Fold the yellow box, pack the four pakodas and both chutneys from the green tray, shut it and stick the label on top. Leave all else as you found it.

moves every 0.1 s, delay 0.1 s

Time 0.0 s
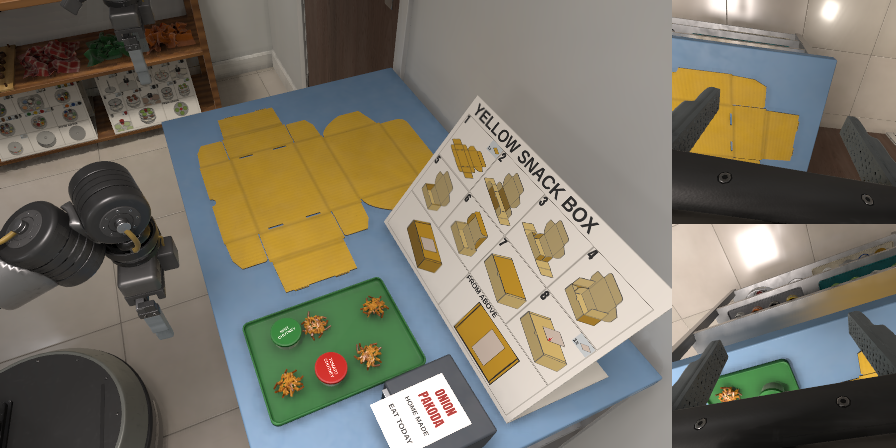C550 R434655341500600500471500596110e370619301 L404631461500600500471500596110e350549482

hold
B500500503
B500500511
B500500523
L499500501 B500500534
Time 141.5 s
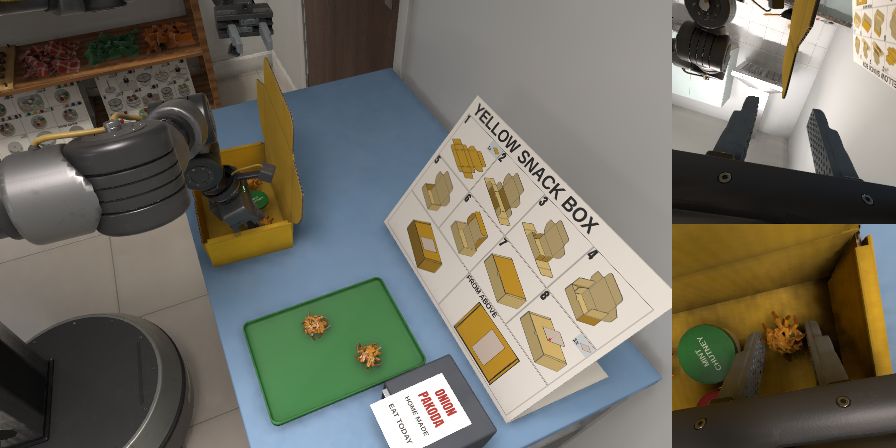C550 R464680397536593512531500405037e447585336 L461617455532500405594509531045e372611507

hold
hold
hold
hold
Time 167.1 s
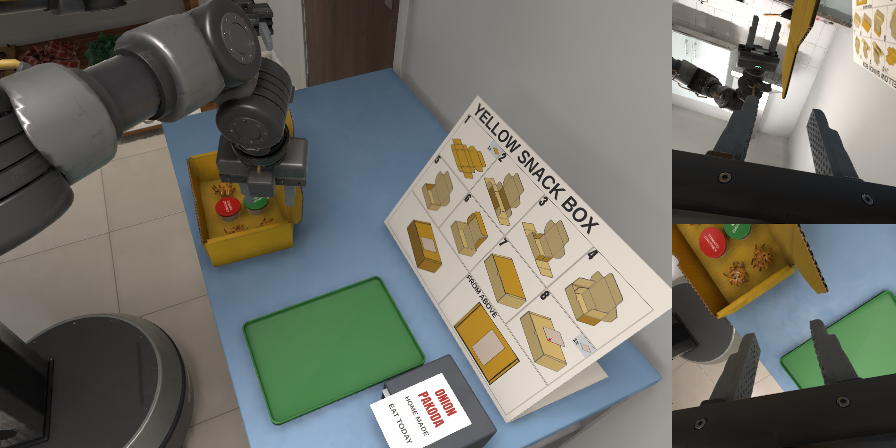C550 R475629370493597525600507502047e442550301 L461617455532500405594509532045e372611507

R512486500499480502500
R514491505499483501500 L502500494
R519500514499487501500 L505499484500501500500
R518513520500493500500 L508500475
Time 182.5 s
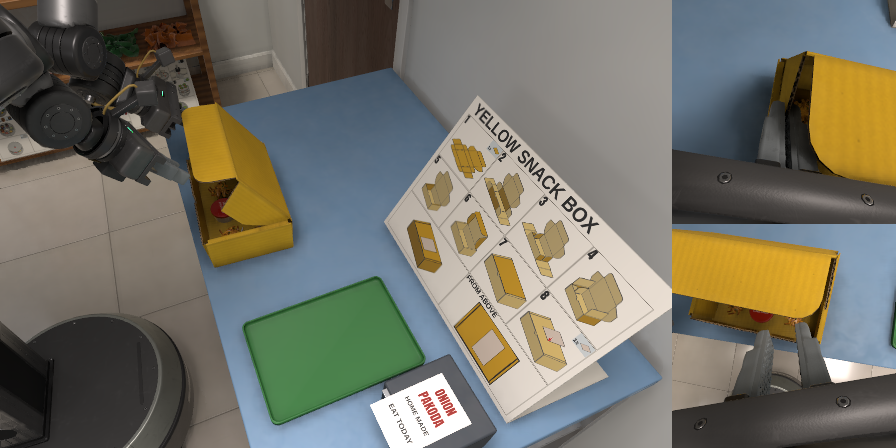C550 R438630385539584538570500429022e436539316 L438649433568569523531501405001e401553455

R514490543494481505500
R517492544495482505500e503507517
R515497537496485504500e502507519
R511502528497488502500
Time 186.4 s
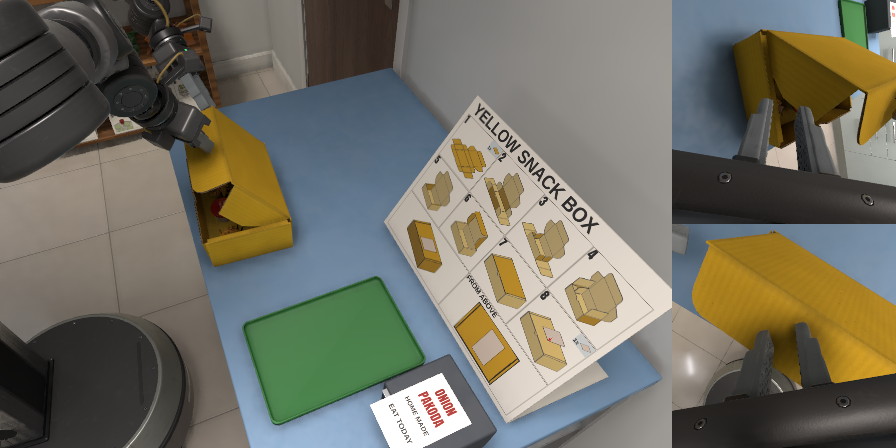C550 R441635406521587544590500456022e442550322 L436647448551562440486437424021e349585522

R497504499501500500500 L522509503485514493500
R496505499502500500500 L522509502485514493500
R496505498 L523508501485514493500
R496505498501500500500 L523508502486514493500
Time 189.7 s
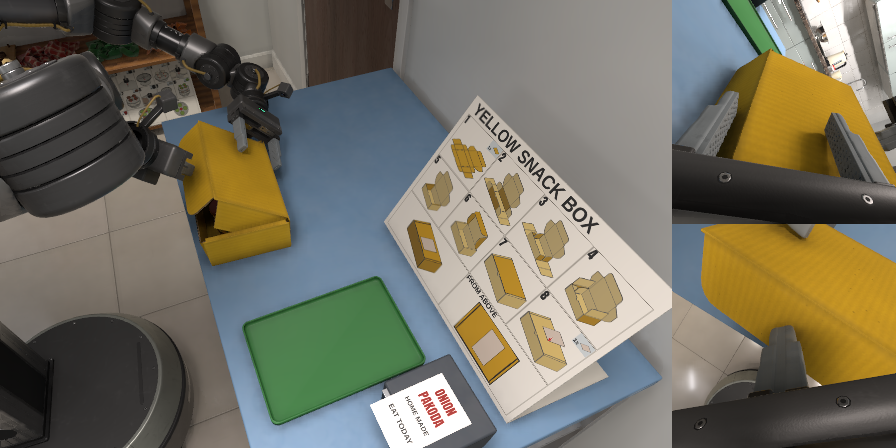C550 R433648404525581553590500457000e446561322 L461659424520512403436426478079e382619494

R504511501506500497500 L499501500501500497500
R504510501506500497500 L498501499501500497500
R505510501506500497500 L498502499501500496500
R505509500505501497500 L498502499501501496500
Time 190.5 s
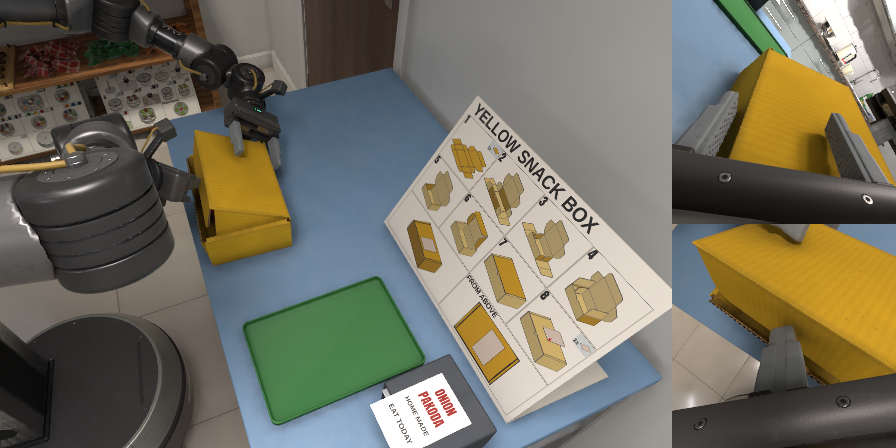C550 R434656404530571563590500457000e450577315 L461660424522513403428436474080e381618495

R500512500500500499500 L497504499502501495500
R499512500 L497505499502501494500
R498512500 L498504499503501493500
R498511500500501500500 L498504499503501493500
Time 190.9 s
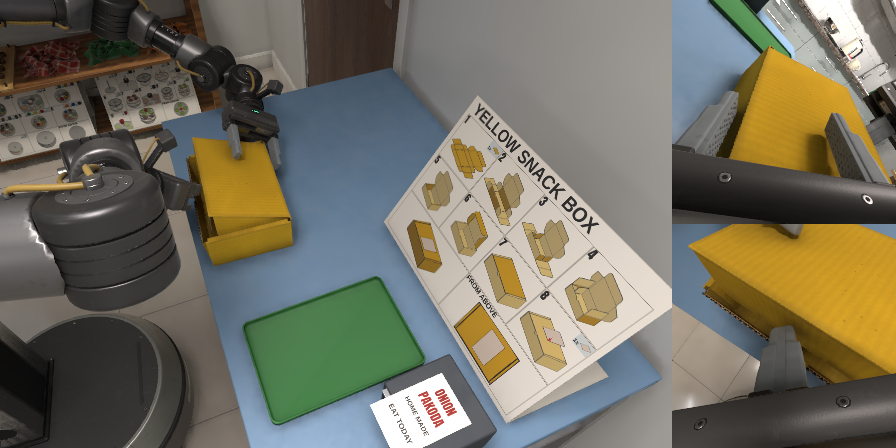C550 R434660404530571564590500457000e451582314 L460661424524514404423443473080e381618496

R499507500 L498502499502501496500
L499501499
L499500499500500500500
hold
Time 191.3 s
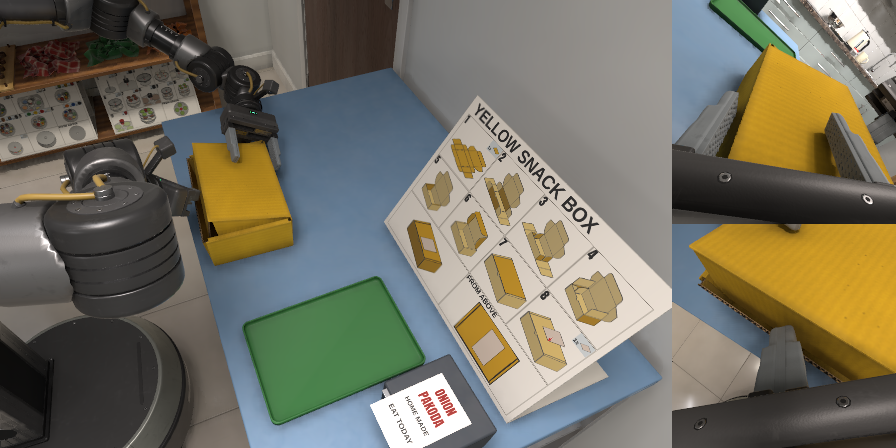C550 R433663403530571564590500457000e451585314 L460662423524515404419449471080e380618496

hold
hold
R496484488500500500526 L499503501503500491500
R492468474501500501500e498464484 L497506502506500482500
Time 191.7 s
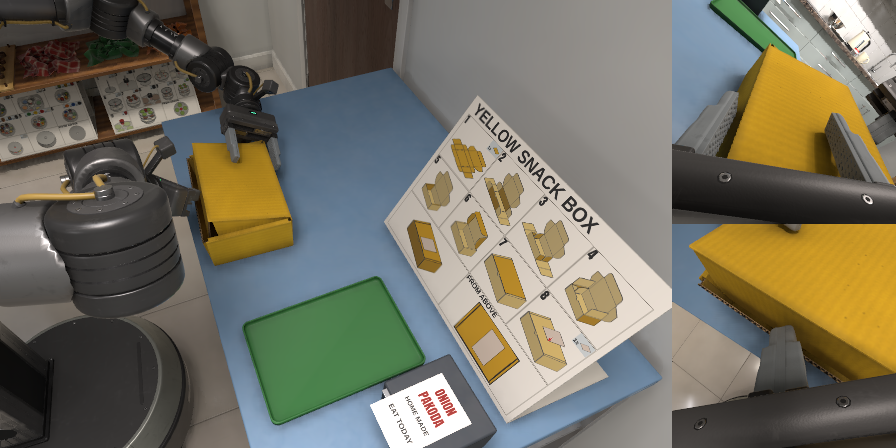C550 R433663403530571564590500457000e451585314 L460662423525515404419450471080e380618497

R496466461505503504500 L496508503508500476500
R503478454509506508500 L496507506508500478500
R511488447512508511500 L496497518505500488500
R514491444514509512500 L495486531501500499500
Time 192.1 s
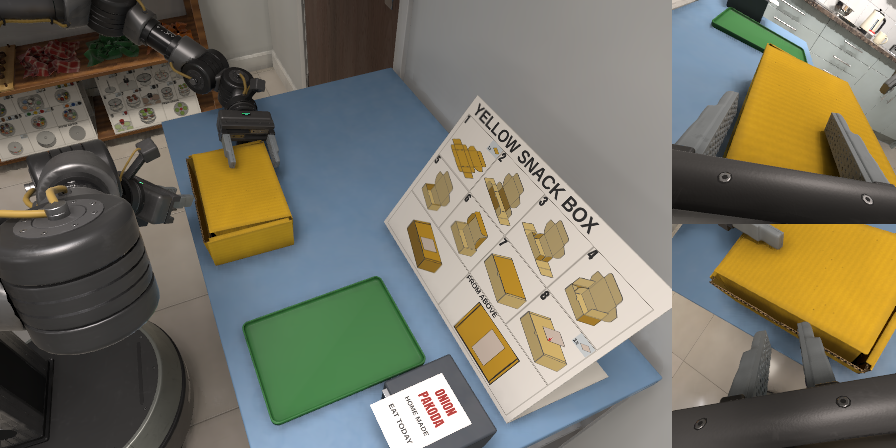C550 R431652391529569567588507454026e449579297 L458664424529516406409475468079e379617498

R514493444514509512500e455531394 L490483544
R511493445514509512500 L485487550500500502500
R509492446514508512500 L486489546503499502500
R509492444514508512500 L491486539506497504500
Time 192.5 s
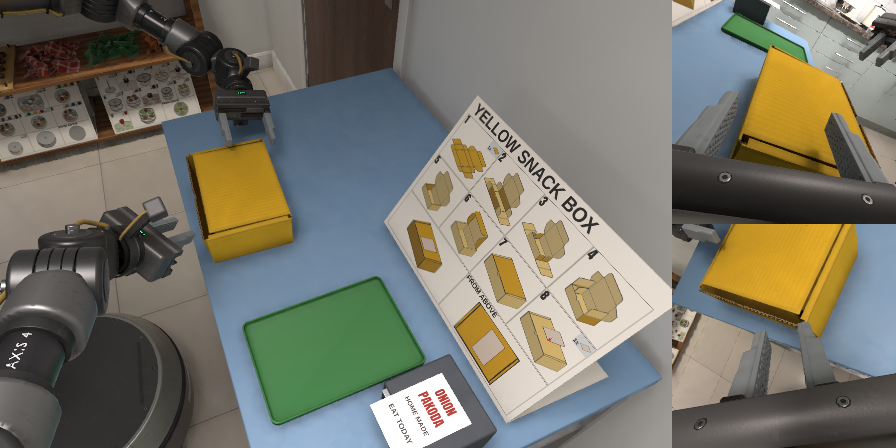C550 R437649369527561575579530447026e435591257 L455659439530517406409476467079e372612506

R511492442514508512500 L496483525512493507500e488455518
R513492442513509512500 L498484516518489510500
R516493445513509512500 L499483509521487512500
R520494448513509512500 L499484507522487512500
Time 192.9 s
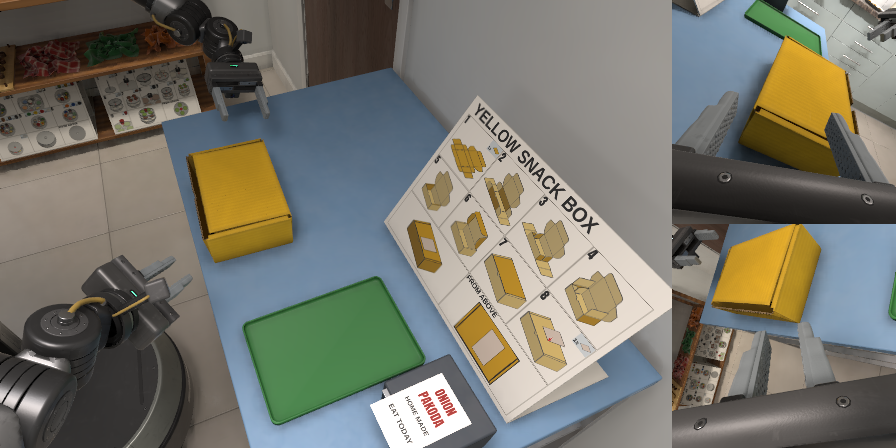C550 R441646346527551582566553446026e408593231 L452653451536533413414474455079e366597513

R526496451513508512500 L501486502522487513500
R530498454513508511500 L502488496522487513500e506455491
R536501458513508511500 L504492485522487513500e518461481
R540504461513508511500 L506494476523487512500
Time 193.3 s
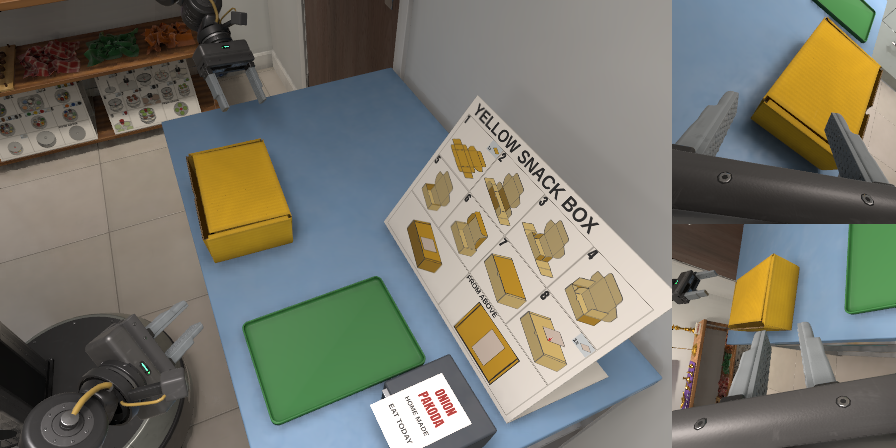C550 R453644325530539587547573451026e391592222 L452647451541566437431477431079e368573511

R544505463512508511500 L507498468523487512500
R545505463512508511500 L507500463523487513500
R546505463512509511500 L506501460522487513500
R546505463512509511500 L506500462521487511500
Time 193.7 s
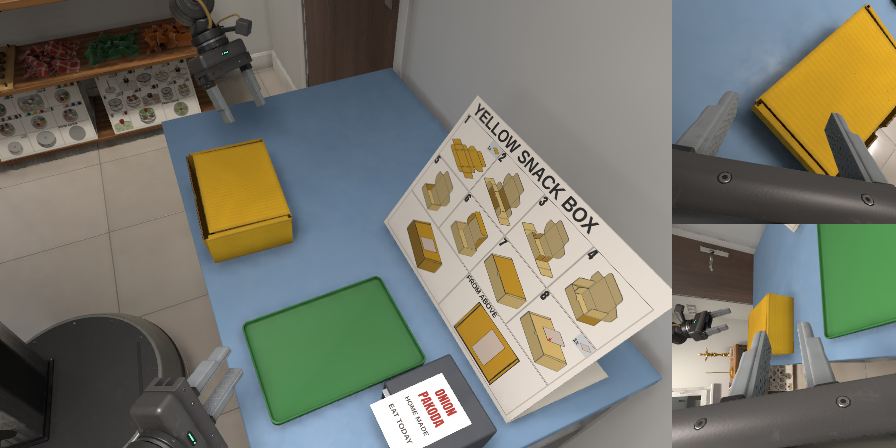C550 R468646312533530589532585459026e393593223 L454646441538585463446488417079e380562498

R547505464512509511500 L503500475514491507500
R548505464513509511500e529510515
R548504466513509511500e530515518 L499500501501499501500
R547502468512508510500
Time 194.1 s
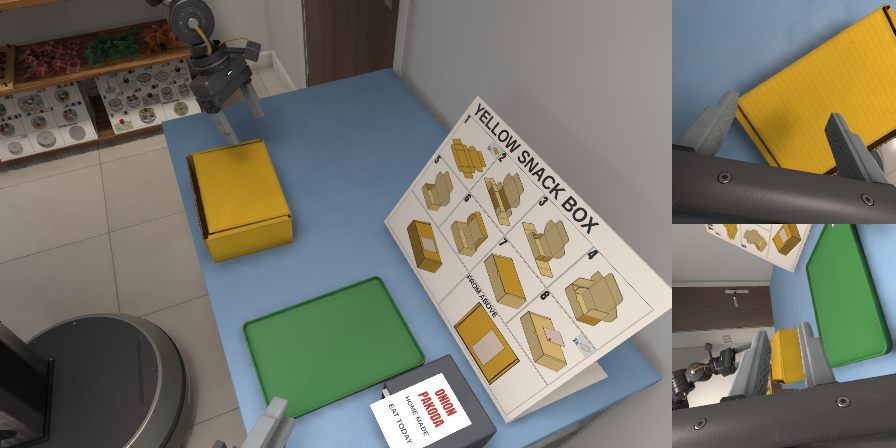C550 R489649295540520589511596474026e405598229 L456646430531594486457501410079e392554478

R546504466512508510500
R544506465512508510500
R529505476508506507500
R512502491
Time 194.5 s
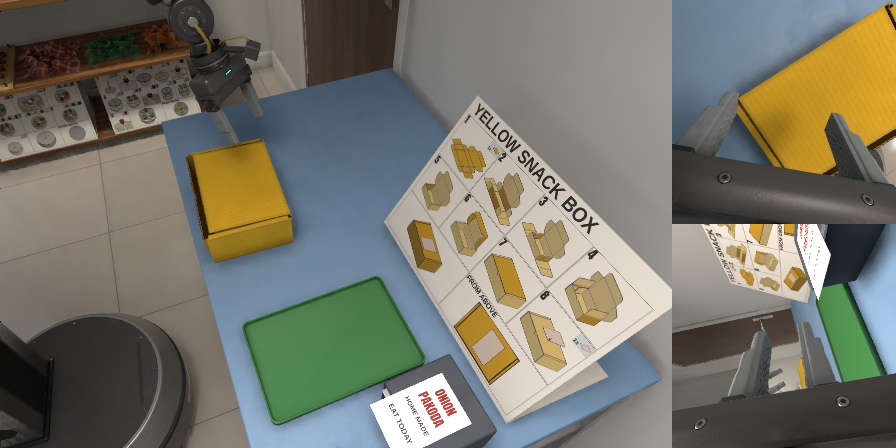C550 R505649284546513588498599486026e413608237 L456646431531594486458500409079e392554478

L499500501
hold
hold
hold
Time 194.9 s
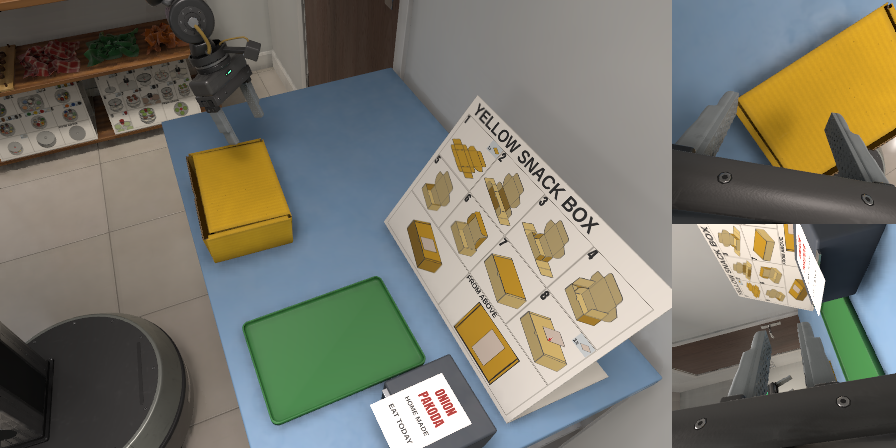C550 R507650282548512587495599489026e415611239 L456646431531594486457500410079e392554478

hold
L500500500
L500500500
hold
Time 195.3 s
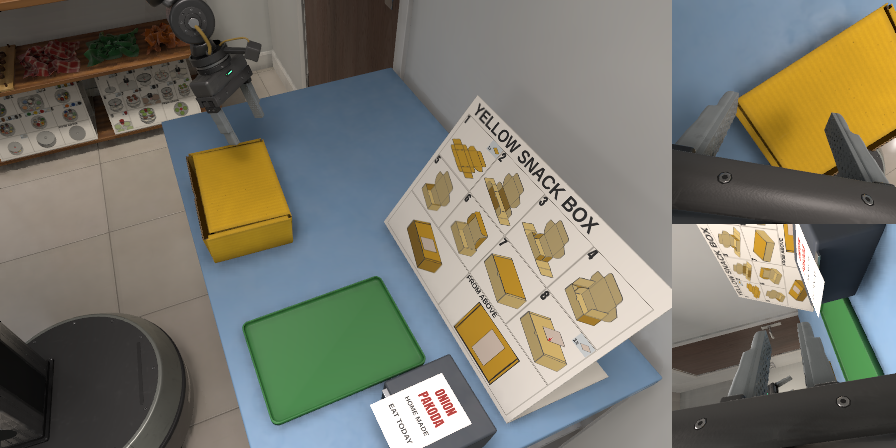C550 R508650281548512587495599489026e415611239 L456646431531594486457500410079e392554477

hold
R507517512
R513532525
R516537534
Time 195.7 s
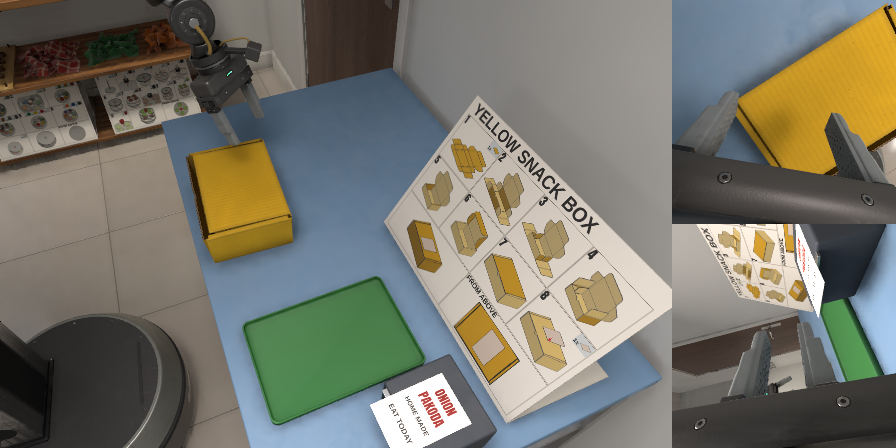C550 R508651282548512587495599489026e415613240 L456646430531594486457500410079e392554477

R517528532
R515517529
R513508524
R509502515
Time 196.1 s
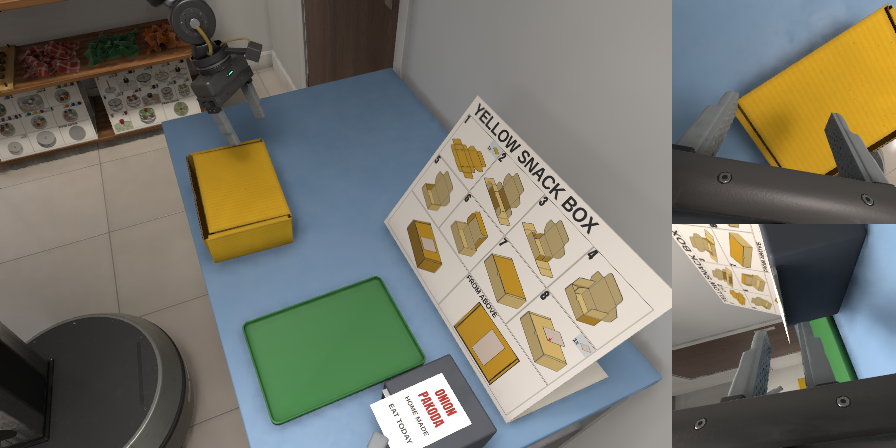C550 R515664296547512587495599489026e423623252 L456646431531594486457500410079e392554477

hold
R501500500
hold
hold
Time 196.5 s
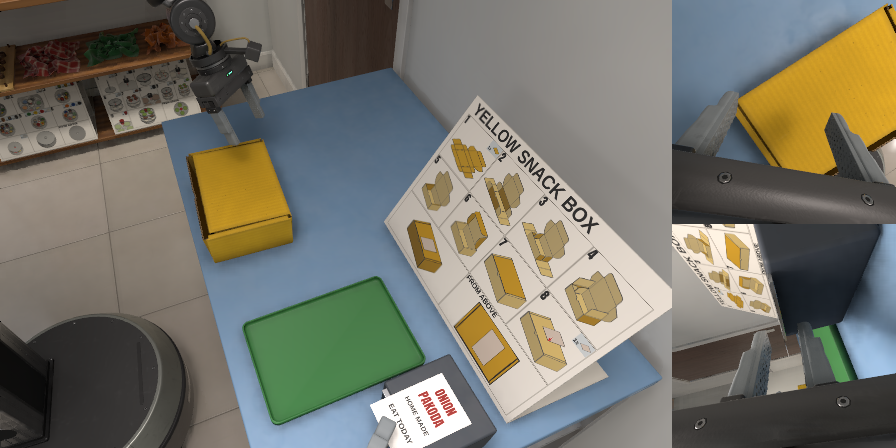C550 R517664299548512587495599489026e424624253 L456646430531594486457500410079e392554477

hold
R500500500500500500474 L500500500500500500460
L500500500500500500460
L500500500500500500460
L500500500500500500460
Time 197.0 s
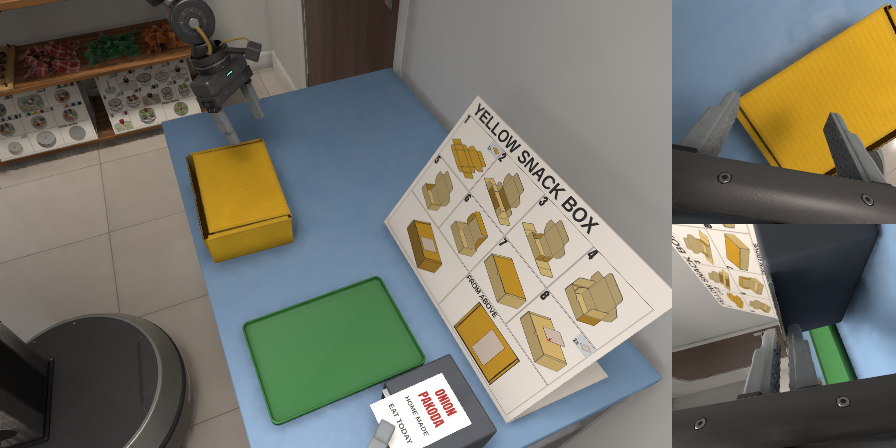C550 R517664299548512587495599489003e424624254 L456646431531594486457500410069e392554477

L500500500500500500460
R499502500499500500500 L500500500500500500460
L500500500500500500466
hold
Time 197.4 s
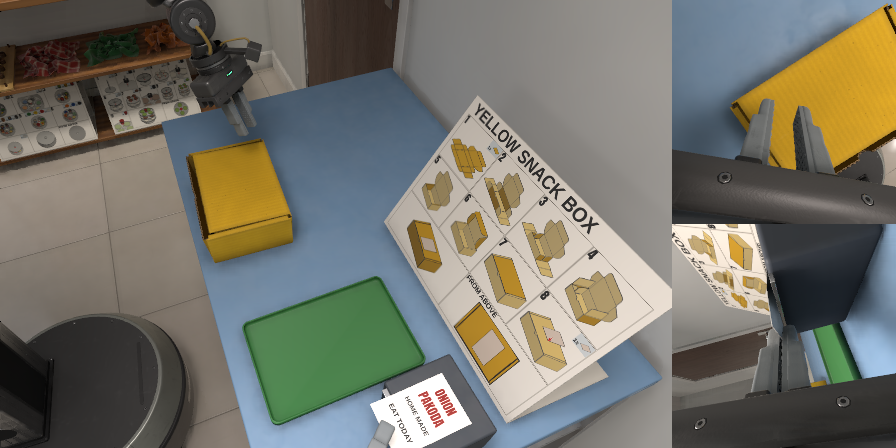C550 R517663299548510587494600492001e424625254 L456646430531594486457500410012e392554477

hold
hold
R499501500
R498492499 L500500500
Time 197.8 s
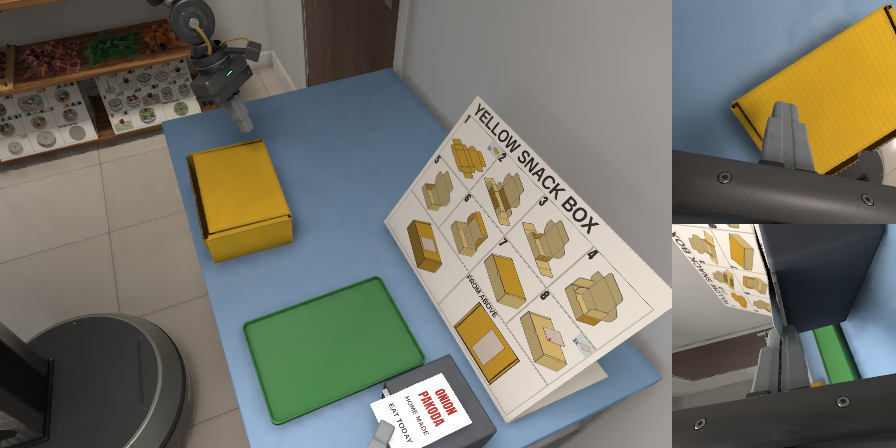C550 R517663299548510587495599491000e424624254 L456646431531594486457500410000e392554477

R497480499
R497465499
R496459502
R489466514e493463480
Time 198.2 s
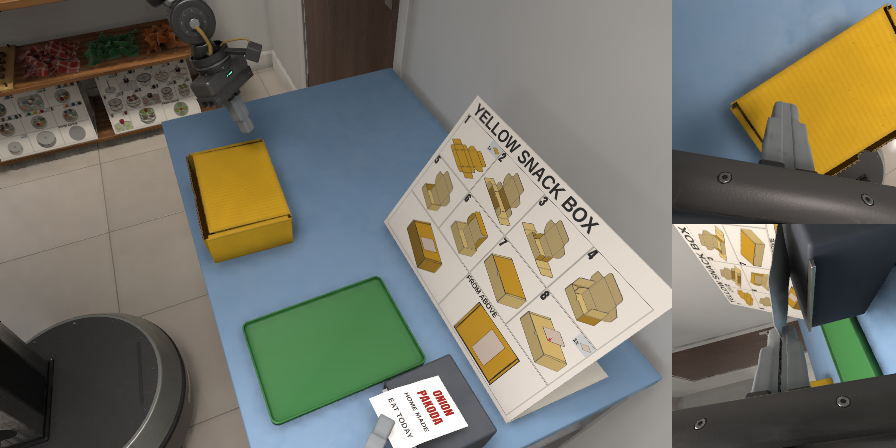C550 R516654298548511587495599490000e423617248 L456646430531594486457500410000e392554477

R481479527e492469483
R473490539500501500500
R470496544
R467500548
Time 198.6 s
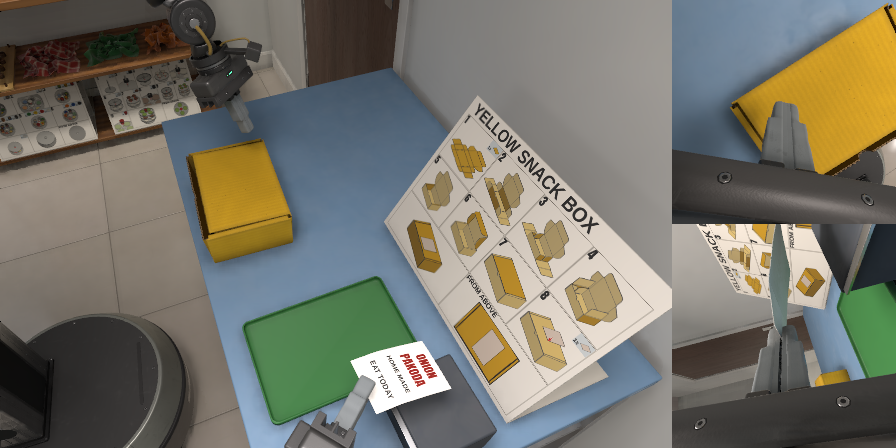C550 R508647309549511586494599490000e419604241 L456646431531594486457500410000e392554477

R467501549500500500500
R468502550
R468502550500501500500e505499504
R468502550
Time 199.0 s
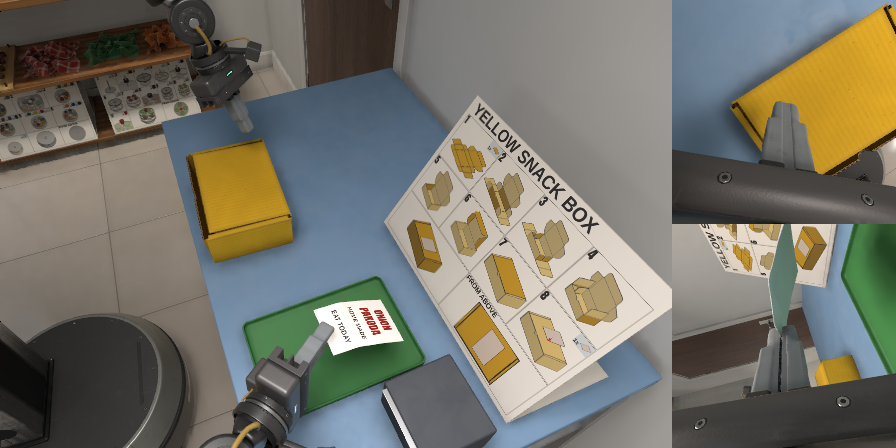C550 R495647328550512586494599490000e417602239 L456646431531594486457500410000e392554477

R468502549
R469502548
R468501549500500500500
R469501548500501500500e517511520
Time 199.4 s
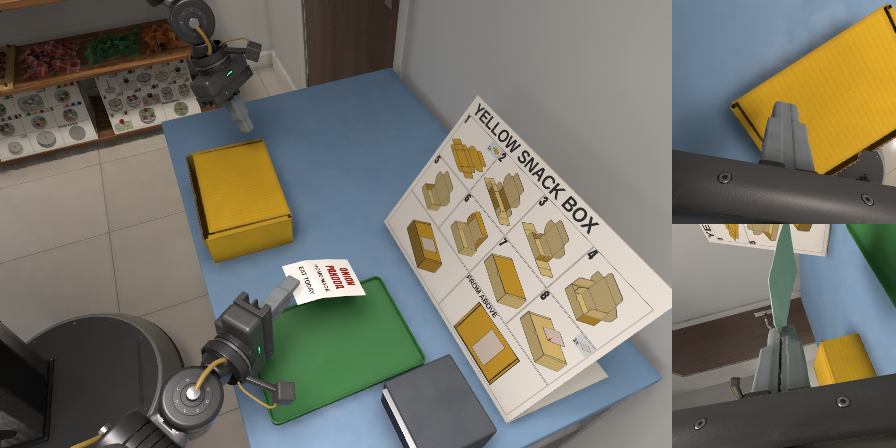C550 R483648348551512586495599490000e421604242 L456646431531594486457500410000e392554477

R470502547e519513524
R469503547e519516526
R468503546500501500500e517521528
R468502546e518523534
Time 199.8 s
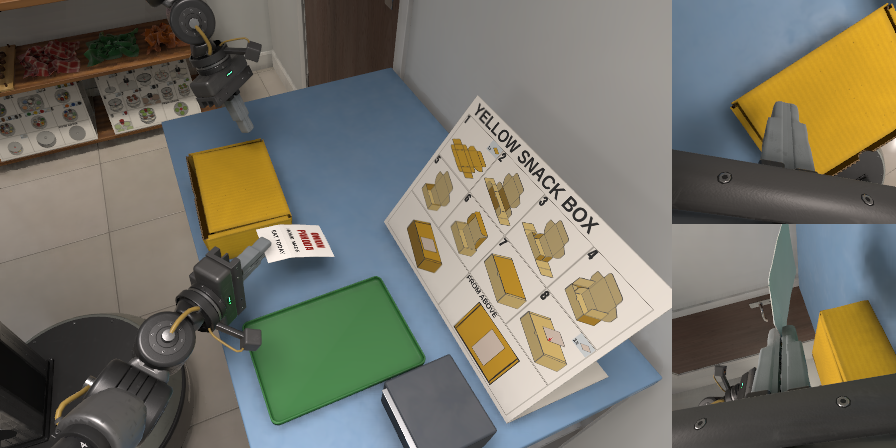C550 R470649366551512585494599490000e428609251 L456646431531594486457500410000e392554477

R470501546
R470501548500501500500
R469501549
R469502548
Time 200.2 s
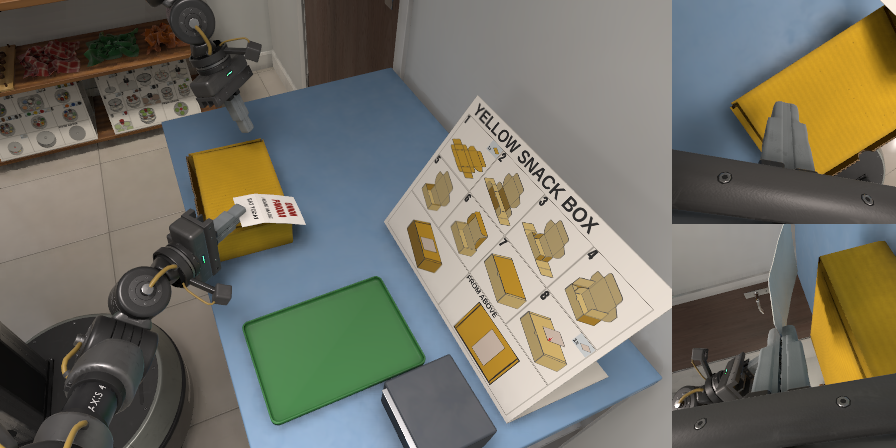C550 R456650387553512584494599490000e435623270 L456646431531594486457500410000e392554477

R469502547e506534552
R469502548500501500500e502536556
R470503546e497536555
R481502530e495524537
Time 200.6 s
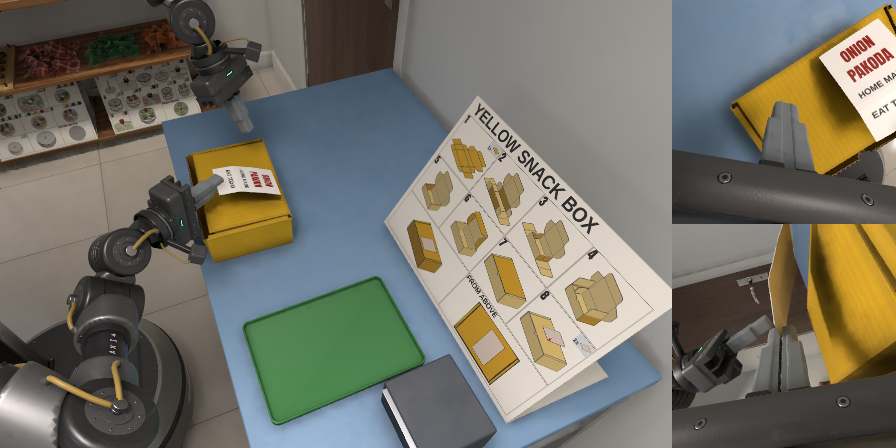C550 R444651405553512584494599489000e436636291 L456646431531594486457500410000e392554477

R492500513
hold
hold
hold
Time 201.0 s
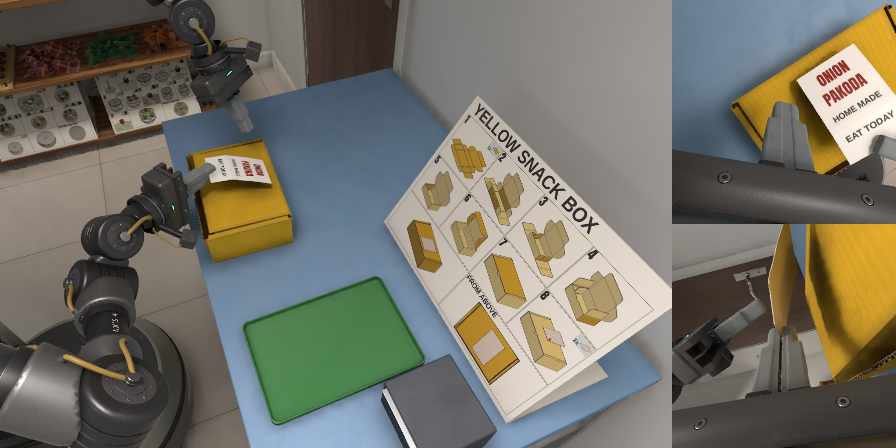C550 R442651409554512584494599490000e435639295 L456646430531594486457500410000e392554477

hold
hold
L499499501
R500500499 L499499501
